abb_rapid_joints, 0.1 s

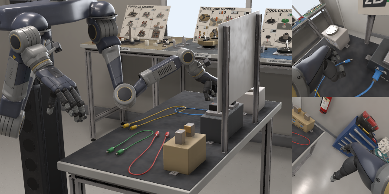R joints 70 54 -23 107 54 -115 -8, 397 -440 1098, 0 0 -100, 100 0 0, 96, tips 15 -12 123, 21 106 124, 4 106 125, -13 107 122, -28 104 102. L joints -22 35 59 99 -30 -77 21, 514 393 915, 22 -16 -96, -47 -88 4, 11, tips 17 -29 106, 18 -66 107, 6 -43 74, -10 -41 66, -21 -39 60. Torso joints 605. Base. Camera 1256 -1455 1519, -49 83 -28, 87 50 -3
T_ROB_R: MoveAbsJ [69.8,54.1,-23.5,106.7,53.7,-115.4,-8.3], vmax, fine, tool0;
T_ROB_R: g_MoveTo 96.0;
T_ROB_R: Set_thumb [14.9,-11.9,123.1];
T_ROB_R: Set_index [21.1,105.6,124.2];
T_ROB_R: Set_middle [3.9,106.2,125.3];
T_ROB_R: Set_ring [-12.6,106.7,121.6];
T_ROB_R: Set_little [-28.2,104.3,102.2];
T_ROB_L: MoveAbsJ [-22.2,35.5,59.4,98.7,-29.8,-77.1,21.2], vmax, fine, tool0;
T_ROB_L: g_MoveTo 10.6;
T_ROB_L: Set_thumb [17.4,-28.8,106.2];
T_ROB_L: Set_index [17.7,-65.5,107.4];
T_ROB_L: Set_middle [6.3,-43.5,74.2];
T_ROB_L: Set_ring [-9.6,-40.7,65.6];
T_ROB_L: Set_little [-21.0,-38.8,59.8];
Set_torso [605.2];
Set_base [0.0,0.0,0.0];

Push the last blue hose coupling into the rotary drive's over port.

T_ROB_R: MoveAbsJ [69.8,54.2,-23.5,106.7,53.7,-115.4,-8.4], vmax, fine, tool0;
T_ROB_L: MoveAbsJ [-17.8,33.2,59.5,95.1,-23.2,-71.6,13.9], vmax, fine, tool0;
T_ROB_L: g_MoveTo 10.9;
T_ROB_L: Set_thumb [17.5,-28.8,106.2];
T_ROB_L: Set_index [17.6,-65.5,107.4];
T_ROB_L: Set_middle [6.2,-43.0,73.8];
T_ROB_L: Set_ring [-9.7,-39.9,65.7];
T_ROB_L: Set_little [-20.7,-38.6,59.7];
Set_base [0.1,0.0,0.0];
